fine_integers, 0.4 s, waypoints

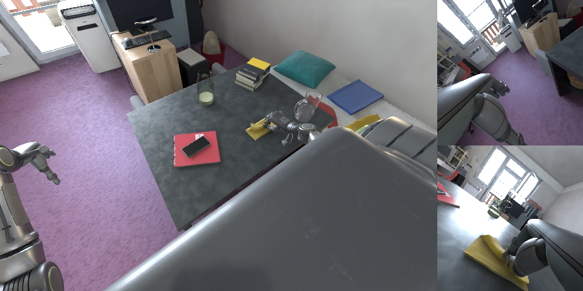R 513 -650 796, 50 0 -87, 87 1 50, 0, tips 16 50 146, 26 57 149, 5 55 149, -15 57 145, -33 59 130. L 728 265 983, 0 0 -100, -100 0 0, 114, tips 18 13 147, 25 -124 148, 5 -124 149, -15 -125 145, -33 -123 122. Camera 113 -44 1593, 46 -33 -83, -58 -81 0
51349,-64967,79624,19136,19396,5162,0,1631,4996,14559,2578,5689,14859,479,5547,14862,-1497,5737,14494,-3319,5944,13028,72844,26490,98266,22213,-22211,-45,11420,1789,1258,14702,2510,-12407,14843,479,-12448,14911,-1495,-12533,14464,-3345,-12295,12239

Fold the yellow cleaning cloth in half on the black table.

51067,-65013,79574,19135,19399,5168,26,2172,7355,13489,2281,4032,14098,573,4863,14447,-1497,5763,14493,-3271,5985,13026,72877,26490,98262,22213,-22213,-23,11420,1789,1258,14702,2510,-12407,14843,479,-12448,14911,-1495,-12533,14464,-3345,-12295,12239
